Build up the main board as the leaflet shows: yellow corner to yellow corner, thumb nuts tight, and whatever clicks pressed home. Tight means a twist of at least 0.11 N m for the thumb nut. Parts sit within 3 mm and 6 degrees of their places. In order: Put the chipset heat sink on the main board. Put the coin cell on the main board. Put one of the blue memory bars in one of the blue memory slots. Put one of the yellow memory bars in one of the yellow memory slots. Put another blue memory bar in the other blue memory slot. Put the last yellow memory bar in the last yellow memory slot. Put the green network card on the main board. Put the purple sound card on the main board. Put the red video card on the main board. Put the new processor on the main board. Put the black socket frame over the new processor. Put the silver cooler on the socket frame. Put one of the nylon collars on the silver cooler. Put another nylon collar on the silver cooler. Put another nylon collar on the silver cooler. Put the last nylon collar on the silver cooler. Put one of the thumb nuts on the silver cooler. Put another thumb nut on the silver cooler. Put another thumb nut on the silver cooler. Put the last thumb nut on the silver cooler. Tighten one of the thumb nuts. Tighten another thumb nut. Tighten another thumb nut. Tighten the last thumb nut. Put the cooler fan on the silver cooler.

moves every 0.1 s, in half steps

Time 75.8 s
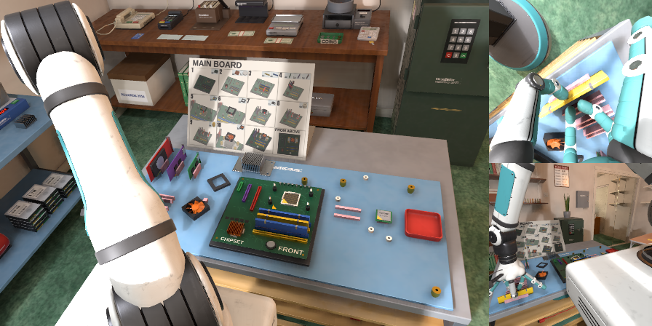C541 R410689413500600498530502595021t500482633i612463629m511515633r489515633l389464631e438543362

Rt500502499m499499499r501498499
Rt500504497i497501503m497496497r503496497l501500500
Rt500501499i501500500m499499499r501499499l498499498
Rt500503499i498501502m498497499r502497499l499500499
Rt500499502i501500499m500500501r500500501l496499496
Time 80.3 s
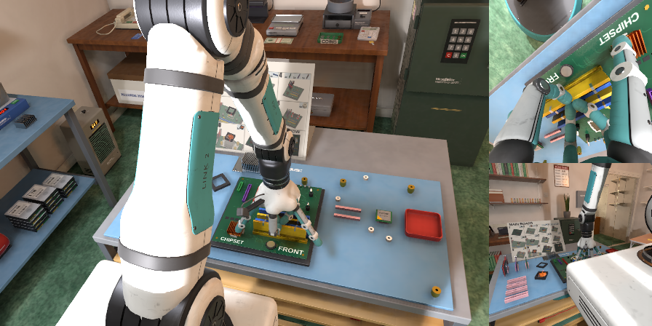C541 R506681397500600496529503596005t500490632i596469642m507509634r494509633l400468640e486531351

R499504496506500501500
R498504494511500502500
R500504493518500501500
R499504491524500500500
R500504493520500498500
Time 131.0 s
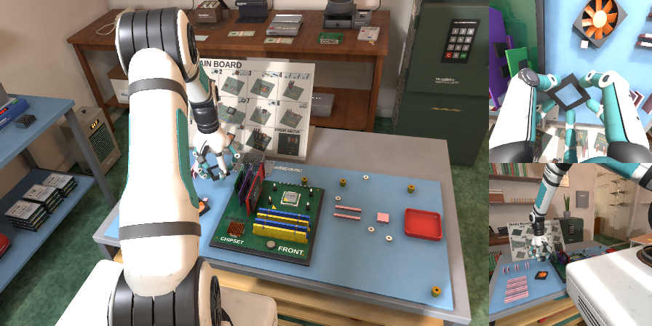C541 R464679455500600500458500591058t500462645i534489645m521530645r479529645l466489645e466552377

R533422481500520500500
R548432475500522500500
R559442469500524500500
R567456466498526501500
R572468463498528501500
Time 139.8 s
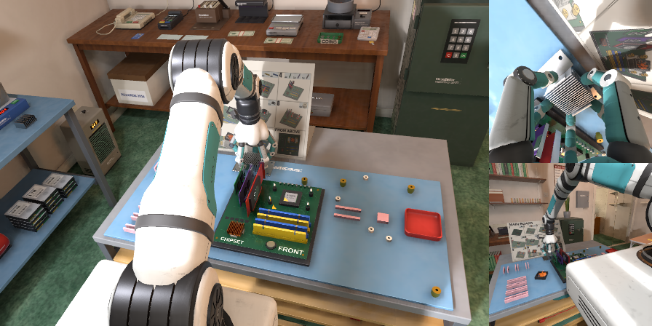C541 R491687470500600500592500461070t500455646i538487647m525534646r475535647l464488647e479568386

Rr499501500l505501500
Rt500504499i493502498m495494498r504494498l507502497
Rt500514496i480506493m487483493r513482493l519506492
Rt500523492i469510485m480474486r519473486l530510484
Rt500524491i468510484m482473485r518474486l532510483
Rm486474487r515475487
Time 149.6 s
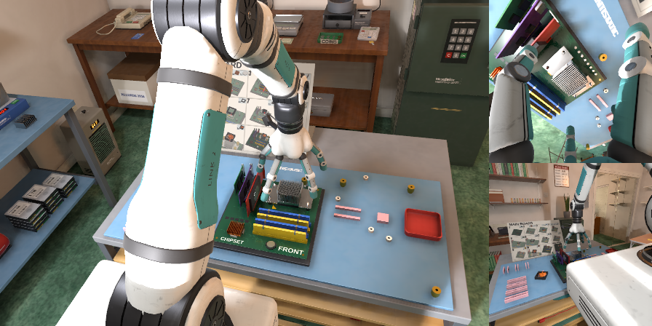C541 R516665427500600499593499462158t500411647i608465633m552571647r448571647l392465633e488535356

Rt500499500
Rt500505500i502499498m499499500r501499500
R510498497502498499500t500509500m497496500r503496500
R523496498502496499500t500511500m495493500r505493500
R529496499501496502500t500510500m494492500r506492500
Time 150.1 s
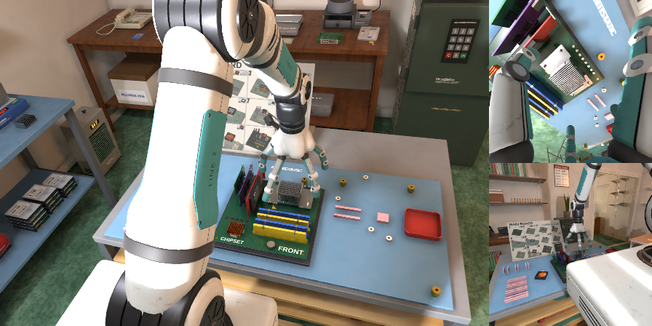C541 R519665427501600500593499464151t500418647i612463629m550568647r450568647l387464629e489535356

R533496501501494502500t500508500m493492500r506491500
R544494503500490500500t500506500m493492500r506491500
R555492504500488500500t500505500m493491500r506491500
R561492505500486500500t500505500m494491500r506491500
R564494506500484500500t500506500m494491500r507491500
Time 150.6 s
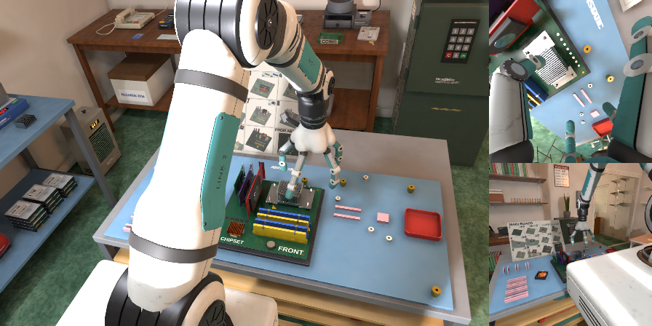C541 R531664428500600500596500473122t500429647i612463629m540555647r460555647l387464629e494538357

R566502506500482500500t500507500m494491500r507491500
R566510506502480499500t500507500m493491500r507491500
R560522504502480499500t500508500m493491500r507491500
R550530504499480498500t500508500m493491500r507491500
R538542502499480498500t500508499m493490499r507491499
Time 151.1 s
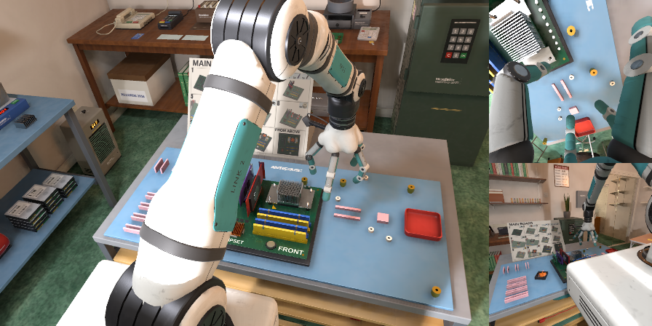C541 R548668430500600500600500491093t500440647i613463629m530542647r470542647l387464629e503546361

R529550499502482499500t500508500m493490495r507490495
R520550498502484499500t500509500m494491493r506491493
R513546498502488499500t500510500m498497497r502497497
R508546497500490500500t500511498m498498497r502498497
R504542499500492500500t500511493
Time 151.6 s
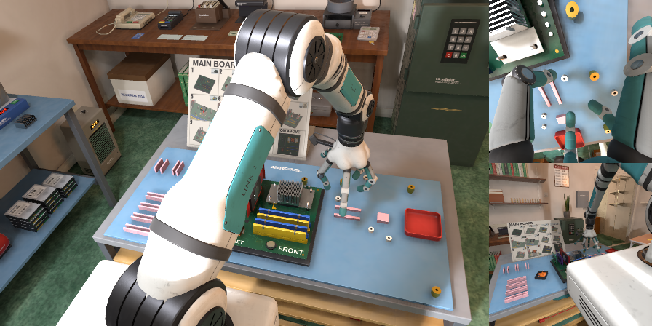C541 R553682430500600500600500505067t500454646i613463629m523532642r477532642l387464629e509554366

R502532499502494499500t500502500i500500501m498497498r502497498l501500501
R500524500502496499500t500509499i497501503m495492496r505492496l503501503
R502520499t500502498i501500500m500500499r500500499l500499500
R502516499500498500500t500505497i499500501m499499499r501498499l500500501
Rt500509495i496502504m497496498r503496498l504501504
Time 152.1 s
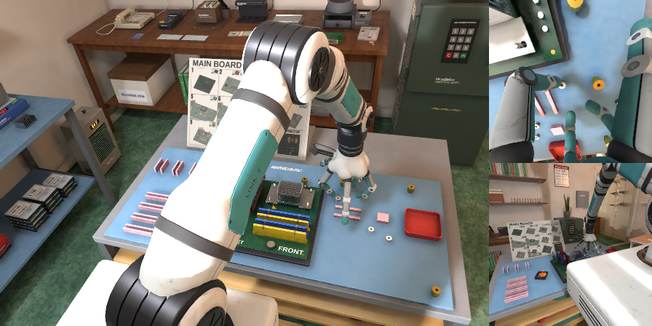C541 R554690431500600500600500509055t500463642i612463630m520528638r480528638l388463630e511559368

R499500498t500498499i501500499m502503501r498503501l499500499
R499498498t500497498l499500499
Rt500494500i503499497
Rl497499497
R496504495l497499497
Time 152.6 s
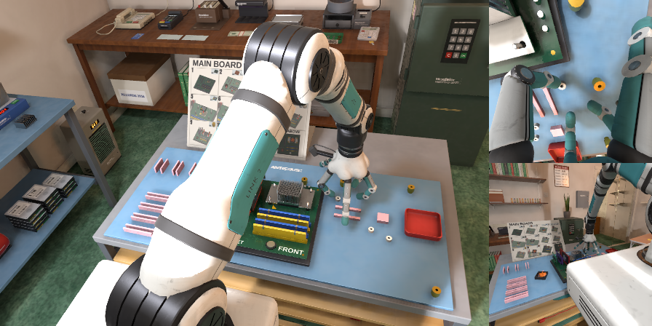C541 R554690431500600500600500509059t500462640i613464629m522531639r478530639l389464631e511559368

R493510493
R494512495
R496512495
R498508497
R500504497
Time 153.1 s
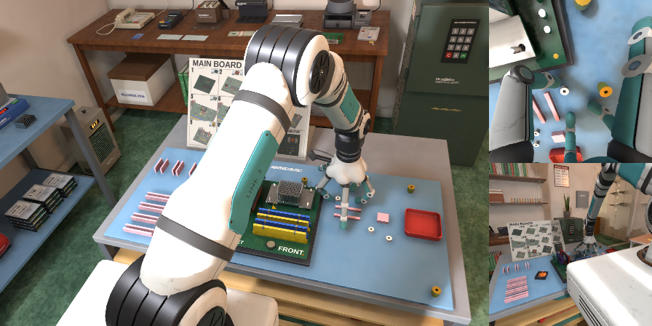C541 R553693430500600500600500509060t500462640i613464629m522531639r478531639l389464631e511560369

R509500499
R516498498
R517498500
R516498501
R507496500
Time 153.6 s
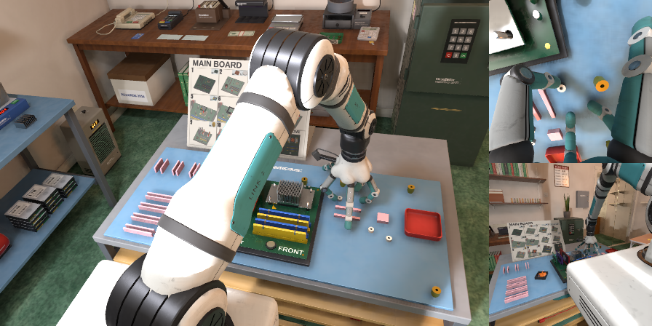C541 R556693430500600500600500509060t500462640i613464629m522531639r478531639l389464631e513561369

R499492498
R494484499
R493478497
R496484498
hold
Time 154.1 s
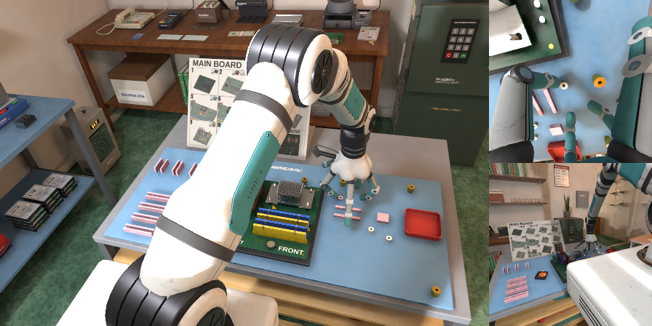C541 R555690430500600500600500509060t500462640i613464629m522531639r478531639l389464631e512559368

hold
hold
R495496496500496500500t500502498m499498498r501498498
R488496497500492500500t500506494m497495494r503496494
R486496498500488500500t500509493m495493493r505493493
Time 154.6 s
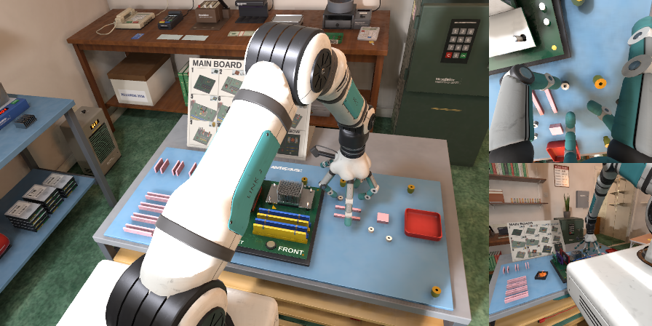C541 R554690430500600500599500512055t500464638i613464629m521529637r479529637l389464631e511559368

R486496498500488500500t500510495m494492495r506492495
R485500496500486500500m493491498r507491498
R486504498500486500500t500505500m494491500r506491500
R490506497500488500500t500503500m497496500r503496500
R493506497500490500500t500503500m497497500r503496500
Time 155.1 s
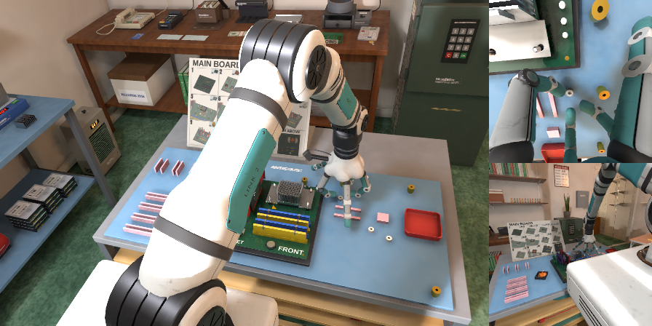C541 R551691430500600500597500525030t500475633i613464629m513517633r487518633l389464631e509558368

R496508498500494500500t500503500
R498510497500496500500t500502499m499499499r501499499
Rt500505498i498501502m498497498r502497498l500500499
Rt500501500i500499500m500499500r500500499l498500498
Rt500501500i499500500m500499500r501499500l498499498
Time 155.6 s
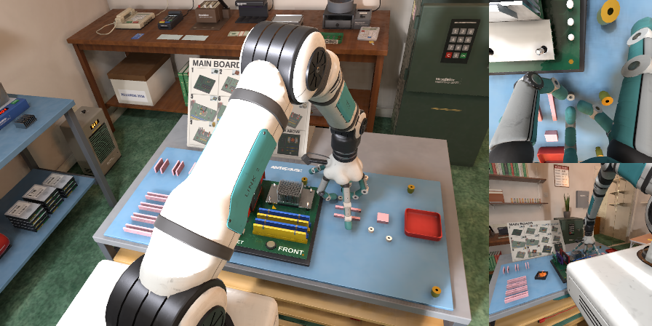C541 R550693430500600500596500528022t500480632i612463629m511515632r489515632l390465632e510559369

Rt500503498i496501503m498497498r502497498l499500499
Rt500501500i501500500m500501500r499501501l496499496
R500504500r499501501l497499497
R500510500
R500514500m501501501
R500512500l497499497
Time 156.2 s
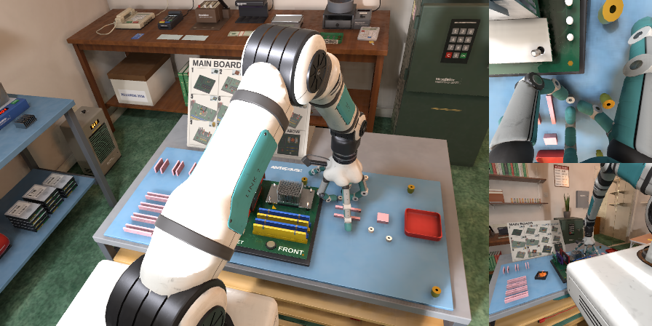C541 R550695430500600500596500528022t500481632i612463629m511516632r489515632l389464631e510560370

R500508497
R500504497
R500504497
R499504498t500501500m499499500r501499500l498499498
Rt500504500m498496500r503496500
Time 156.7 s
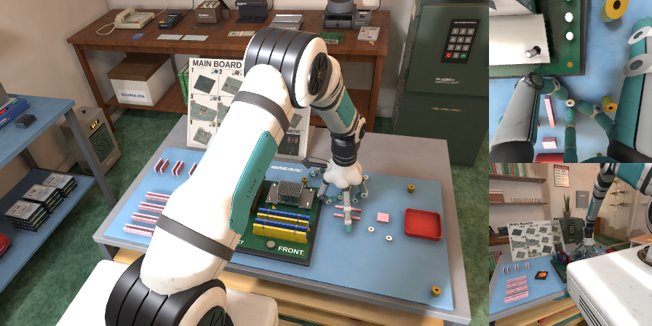C541 R551696430501600500596499528022t500481632i612463629m511516632r489515632l389464631e510561370

Rt500504501
Rt500504501m498496501l499500499
Rt500504501m497496501r503497501
Rt500504500r503497500
Rt500505500m497496500r503496500
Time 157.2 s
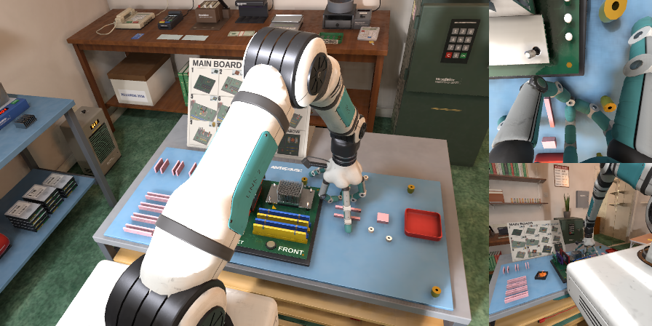C541 R551696430501600500596499528011t500486633i612463629m508511633r492511633l389464631e510561370

Rt500501499m499499499r501499499
Rt500502498i497501503m498498498r501498498l501500500
Rt500503497i495502505m498497497r502498497l504501503
Ri494502505l505502504
Ri494502505l505501504
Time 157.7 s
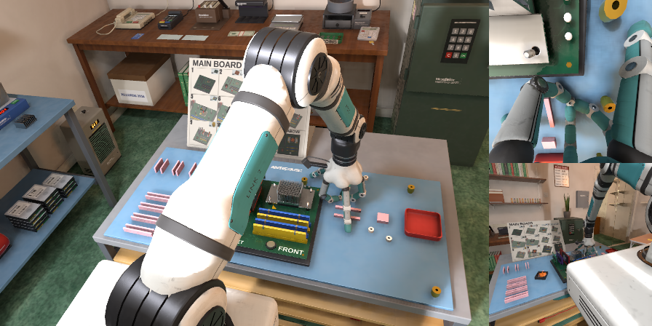C541 R551696430501600500596499528009t500487632i609465632m508510632r493510632l392465634e510561370

Ri494502505l505501504
hold
R499496498
R499484498
R498468497503498500500i494502505l504501503
R492440499504484505500i494502504
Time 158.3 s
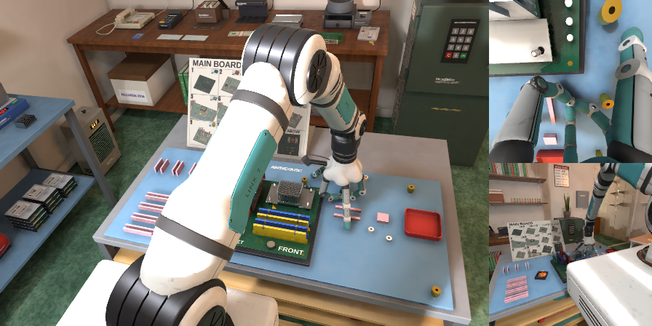C541 R550693430500600500596500529009t500487632i604466637m508510632r493510632l399467639e510559369

R483416500503470508500
R462416503502458513500i498500501
R440428506502448516500i497501502
R424452511500444517500
R419472514499444518500
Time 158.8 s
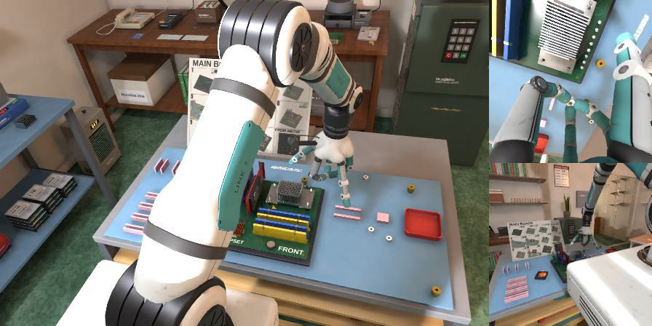C541 R537674432488599500576509565009t500487632i598468641m508510632r493510632l400467640e503548364

R416486517496444518500
R415494515495446516500
R413500514495446516500
R413502514493450515500
R422514512492458513500
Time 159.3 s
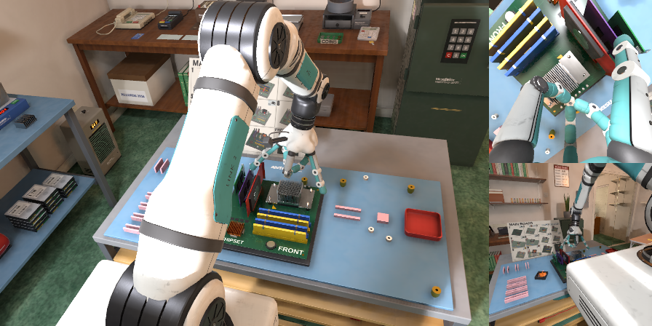C541 R514673436477596486532522592009t500487632i597469642m508510632r493510632l400467640e496551370

R435526510494468509500
R464534504496482505500
R490528500500492503500
R502516496
hold
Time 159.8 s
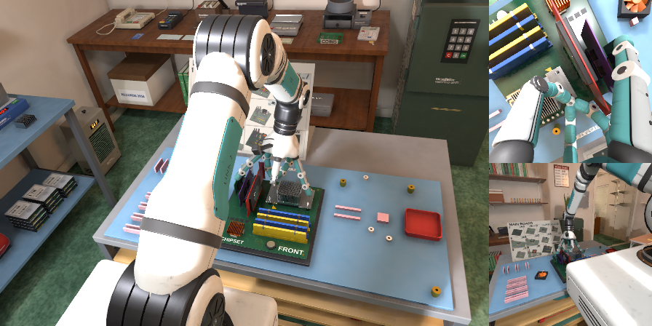C541 R505680438476595479515525596009t500487632i597469642m508510632r493510632l400467640e493557376

hold
hold
R502502499t500502499m497499499r501498499l498499498
R503504500i501499499m498499499r501499499l497499497
Rt500501499i503499498l495499497
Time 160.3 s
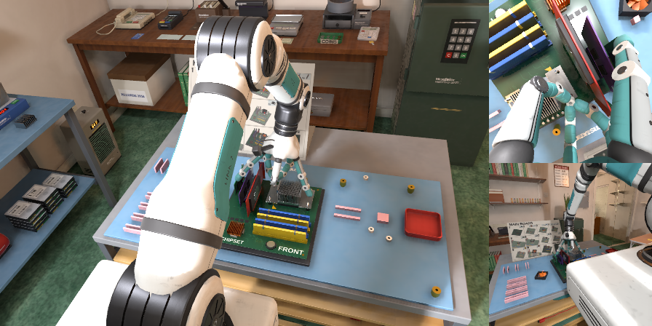C541 R505680438476595479515525595010t500487632i597468641m507511632r492510632l399467639e493557376

R500500500t500501499i504499497r501499499l495499496
Ri505498497m499499499l494498495
Rt500501500i505498497r501499500l496499497
Ri504498497l500500499
R502502496i505498496l500501500
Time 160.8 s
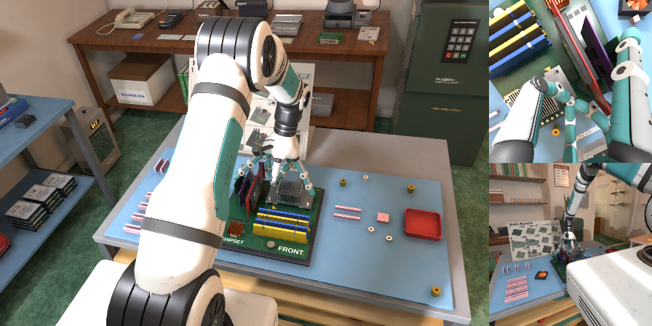C541 R505681438476595479515525596010t500487633i603466637m507511632r492510633l395466636e493557376

R502504496i505498496l499500499
R502506499m499499500l498499499
R502508499i504499497l499499499
R500506497
R500504497m499499499l498499498
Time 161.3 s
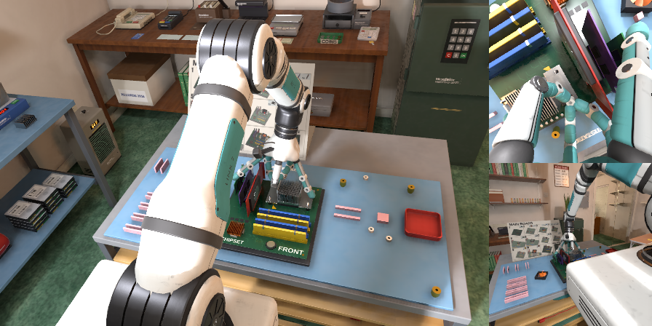C541 R505683438475595479515525596010t500487633i609464633m508511633r492510633l395466636e494558377

R500502497
R500502497
R500502497498500501500
R500504497496500501500
R502504499494500502500
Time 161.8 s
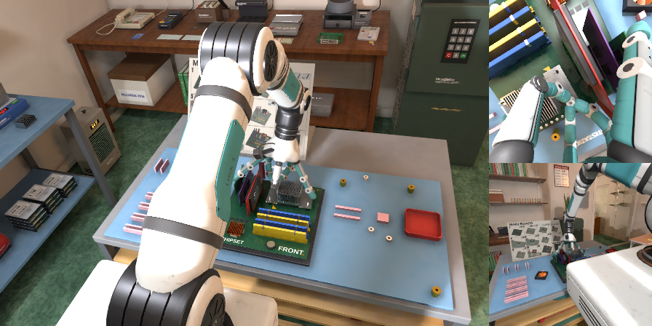C541 R505684438475594477515528595010t500487633i609464632m507511633r492510633l392465634e494560378

R500502500492498503500l496499497
R499502498t500501500m500499500r501500500l499500500
Rt500499500m500501500r500501500l501500501
Rr499501500l501501501
Rt500499500m501501500l502501501
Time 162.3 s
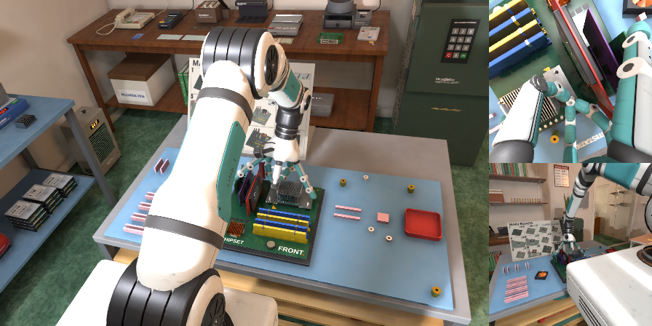C541 R505684438474593474514530594012t500486633i609464632m508512633r491511633l391464633e494562379

Rt500498500m501501500r499501500
Rt500497500m502502500r499502500
Rt500498500
R499500498
hold
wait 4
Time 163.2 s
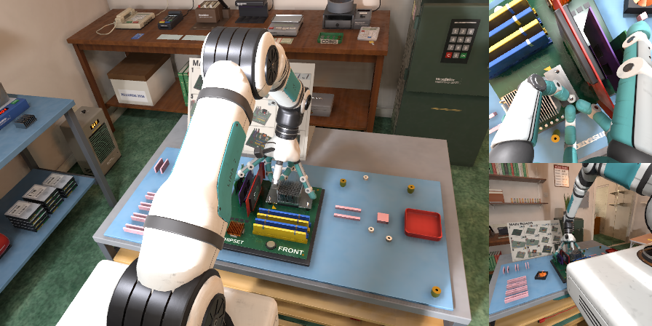C541 R505684438475593474514531594017t500483633i609464632m510514633r490513633l393465634e494562379

R499480498l499500499
R502458499500504500500t500499500m501501500r499501500
R519442499502518499500t500497500i501500499m502502500r498503500l499500499
R543442501503532498500i502499498l493498494
R562460504504548495500t500498499i503499497
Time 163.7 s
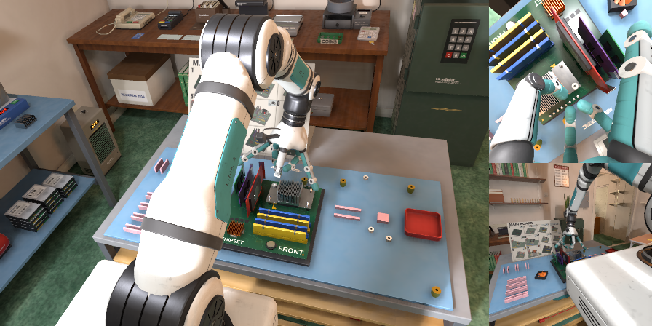C541 R511672439472594480531529591022t500481633i610464632m511515633r489515633l394466636e495556374

R572484507505560494500r500501499
R570496508504564492500l496499497
R565496507503564493500i501500499l496499496
R559496506501562492500l497499497
R555498504501564492500
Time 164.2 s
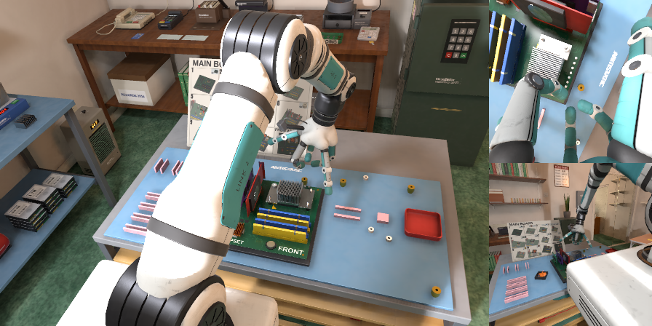C541 R529672442473596499579523557023t500480632i612464629m512516633r489516632l388464630e503554369

R554498506500564490500
R551498505500564490500
R549498506499564491500
R546498506496562491500
R547500508496562491500
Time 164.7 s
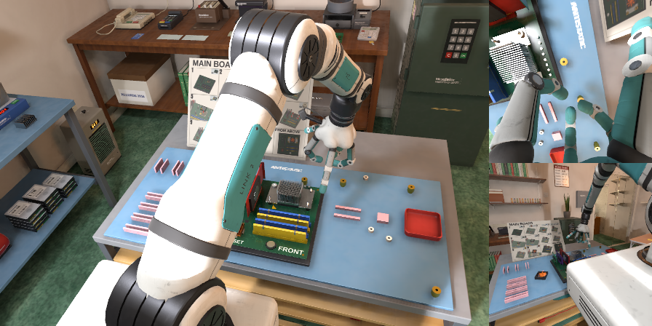C541 R543672444484598510599516500023t500480632i612464629m512516633r489516632l387464629e507553366

R549502509497564492500
R550504508495564494500
R550506508493564493500
R552510507491564494500
R553516508492564496500
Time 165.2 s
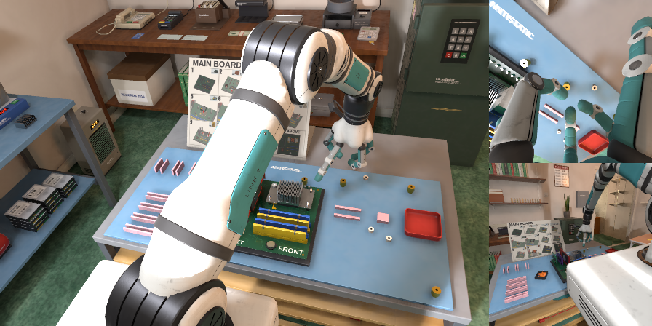C541 R558674447496599509581509442023t500480632i612464629m512516633r489516632l387464629e510558368

R553520508493564497500
R553526508493564497500
R547536508492562499500
R541546505492560499500
R530552503493552500500
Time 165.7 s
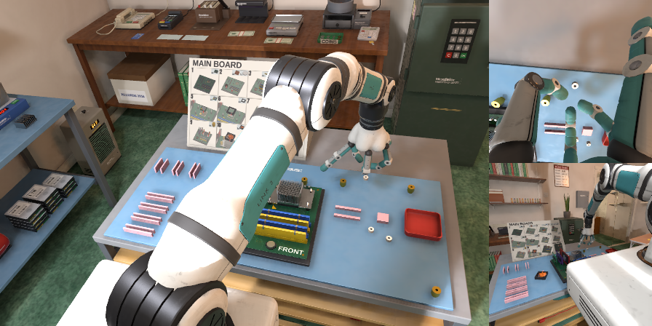C541 R571684449500600502536502407023t500480632i612464629m512516633r489516632l387464629e517574373

R518550501496540501500
R509540499497526500500
R504528499499516498500
R500514500
hold
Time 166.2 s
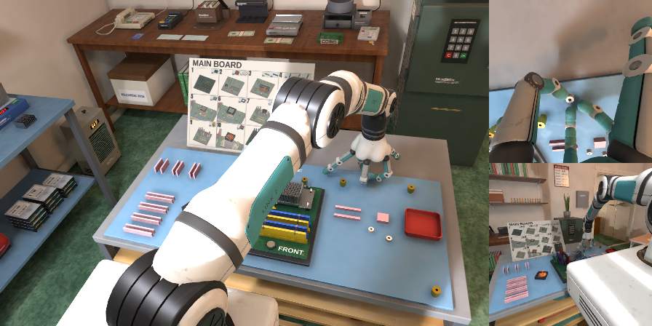C541 R573693449500600500518500402023t500480632i612464629m512516633r489516632l387464629e519584376

hold
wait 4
R496498498
hold
R499498498
hold
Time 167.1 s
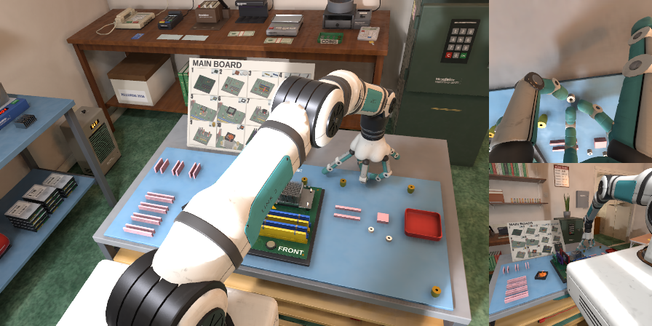C541 R572693449500600500518500402023t500480632i612464629m512516633r489516632l387464629e519584376

hold
R499500496
R500502493
R498506494
R498508497
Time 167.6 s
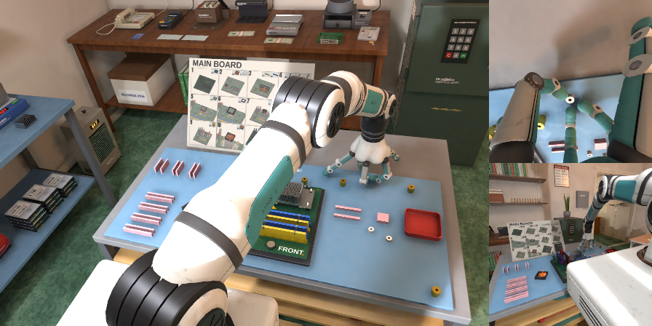C541 R572694449500600500518500402023t500480632i612464629m512516633r489516632l387464629e519584376

R499512498
R500510497
R500508497
R499504498
hold
Rt500501501m499499501r500499501
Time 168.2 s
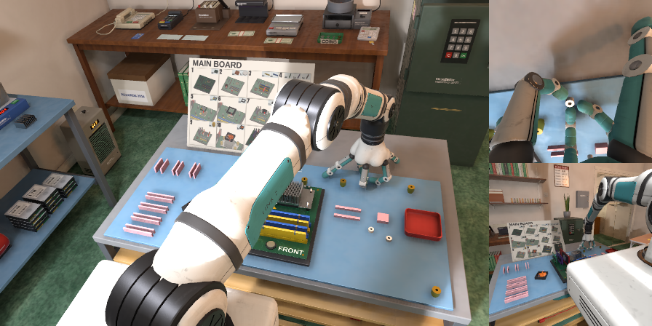C541 R573696449500600500518500402023t500480632i612464629m511515632r489516632l387464629e519586376

Rt500504501m497496501r502496501
Rm497496500
Rt500505500m497496500r503496500
Rt500505500m497495500r503496500
R498506497t500505500m497496500r503496500
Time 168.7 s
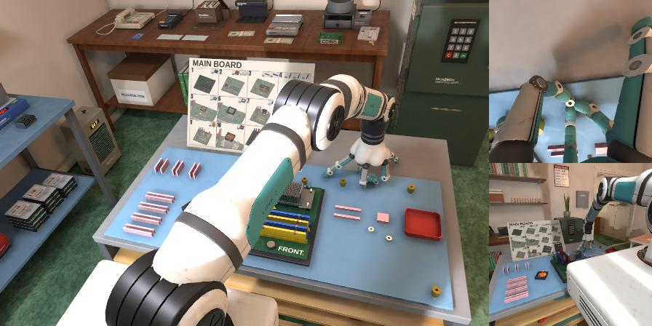C541 R573696449500600500518500402011t500487633i612464629m508511633r491512633l387464629e519586376

Rt500505500m497496500r503496500
Rt500501499m499499499r501499499
Rt500503497i496501504m498498497r502498497l504501504
Ri494502505l506502505
Ri494502505
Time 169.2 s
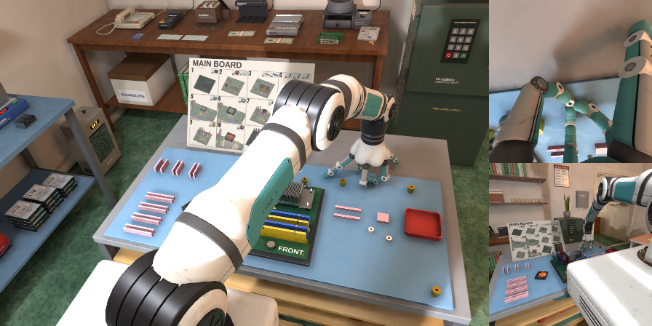C541 R573696449500600500518500402010t500488632i608465633m507510632r492511632l391465632e519586376

Ri494502505l506502505
Ri494502505l506502505
Ri494502505
R499496498i494502504l506502505
R498484497
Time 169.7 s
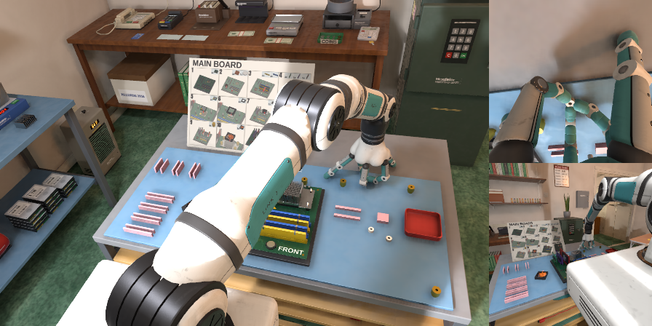C541 R572696449500600500518500402010t500488632i600468640m507510632r492511632l394466635e519586376

R496466495l506502505
R487436492500502500500i497501502l504501503
R473414487501502502500i496501502
R445408478l501500500
R414418471502502503500
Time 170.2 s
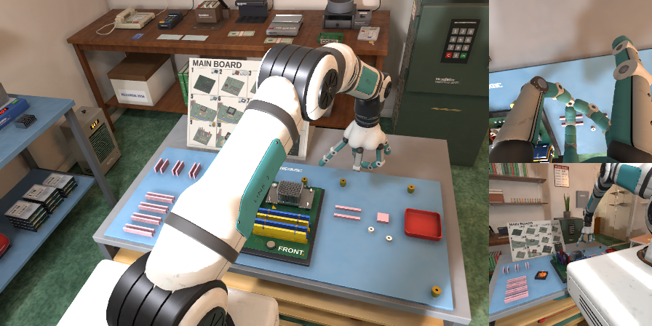C541 R564677445499600501517501402010t500488632i595469642m507510632r492511632l400467639e514568372

R394438466501502504500i498501501l501500500
R382460460501502504500l504501502
R376480459502504506500l505502503
R378494458502504506500l505502503
R378502458501502504500l504502502
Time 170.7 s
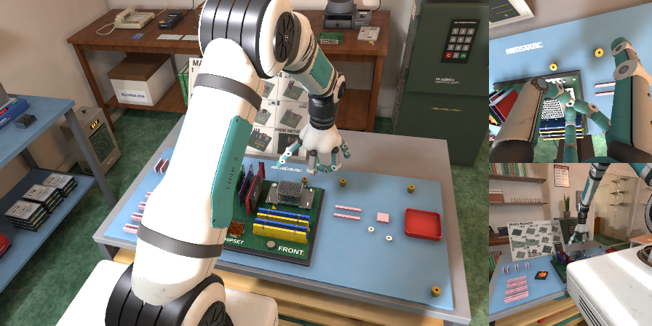C541 R531670435496600503514504401010t500488632i594470643m507510632r492511632l404469642e499545363

R377504461501502504500
R380506461502502506500
R389510460
R418526468501502504500
R446538480
